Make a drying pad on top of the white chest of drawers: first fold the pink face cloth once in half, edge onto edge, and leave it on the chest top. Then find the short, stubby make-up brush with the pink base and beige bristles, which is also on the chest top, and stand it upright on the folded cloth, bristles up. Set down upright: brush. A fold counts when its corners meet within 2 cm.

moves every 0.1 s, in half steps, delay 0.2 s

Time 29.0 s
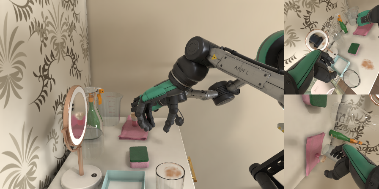C517 R505587487489548587404517479056t515511625i521582626m504582625r487582621l472584609e591575508 L513562389500600501587501451026t515474624i521433625m504433625r488432622l473431609e578531305

hold
hold
hold
R500498500
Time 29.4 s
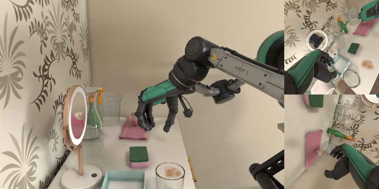C517 R511581486490547587404517480056t515511625i521582626m504582625r487582621l472584609e592575510 L513562389500600501587501451026t515474624i521433625m504433625r488432622l473431609e578531305

hold
hold
hold
hold
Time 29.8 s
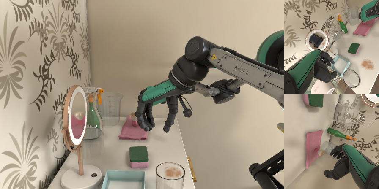C517 R511580486490547588404517480056t515511625i521582626m504582625r487582621l472584609e592574509 L513562389500600501587501451026t515474624i521433625m504433625r488432622l473431609e578531305

hold
hold
hold
hold
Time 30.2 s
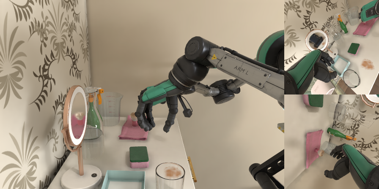C517 R511580486490547588404517480056t515511625i521582626m504582625r487582621l472584609e592574509 L513562389500600501587501451026t515474624i521433625m504433625r488432622l473431609e578531305

done
